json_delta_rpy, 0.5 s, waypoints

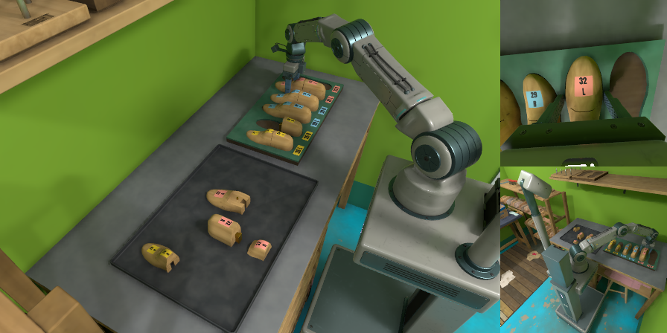R 593 -447 38, 0 1 -100, -2 -100 -1, 76. Base. Camera 202 727 802, 31 -63 -71, -90 -44 0

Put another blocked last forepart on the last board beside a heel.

{"arm": {"position": {"x": 2.9, "y": 36.5, "z": 71.9}, "rotation": {"roll": -0.4, "pitch": -0.2, "yaw": -0.5}}, "base": {"forward": 0.2, "left": 0.0, "turn_left": 0.0}}
